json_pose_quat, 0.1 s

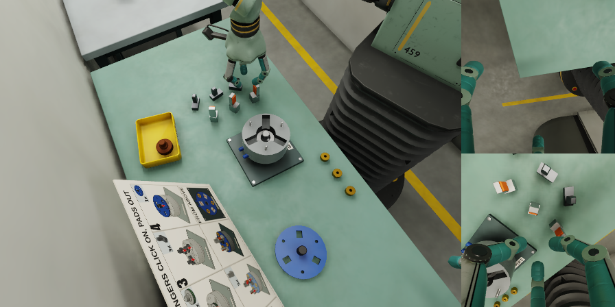R 378 -322 144, 1 0 -100, -99 13 -1, 33, tips 0 -25 147, 21 12 147, -22 12 147. L 487 303 217, 0 0 -100, 0 -100 0, 142, tips 0 82 147, 71 -41 147, -71 -41 147. Base. Camera 731 3 689, -28 -34 -90, -68 73 -6
{"right": {"position": [0.378, -0.322, 0.144], "rotation": [0.003, -0.659, 0.752, -0.002], "gripper": 0.033, "thumb": [0.000, -0.025, 0.147], "index": [0.021, 0.012, 0.147], "middle": [-0.022, 0.012, 0.147]}, "left": {"position": [0.487, 0.303, 0.217], "rotation": [0.000, -1.000, 0.000, 0.001], "gripper": 0.142, "thumb": [0.000, 0.082, 0.147], "index": [0.071, -0.041, 0.147], "middle": [-0.071, -0.041, 0.147]}, "base": [0.000, 0.000, 0.000]}

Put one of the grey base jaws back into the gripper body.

{"right": {"position": [0.349, -0.374, 0.115], "rotation": [0.000, -0.691, 0.723, -0.002], "gripper": 0.034}, "left": {"position": [0.486, 0.303, 0.218]}}
